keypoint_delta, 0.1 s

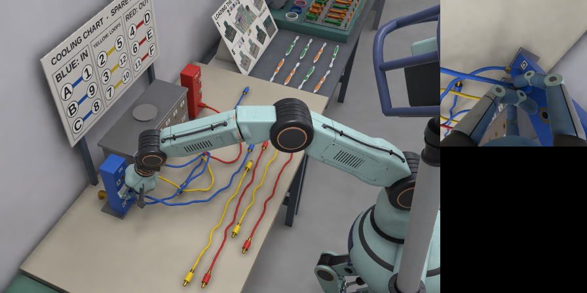R -261 1057 824, -33 93 15, -85 -36 39, 17, tips 0 28 101, 10 2 131, -10 1 131. Base. Camera 2014, -1 72 69, 100 1 0

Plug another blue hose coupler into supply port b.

R501500499518508492483493509t500500500i516511509m484512509 B500500500
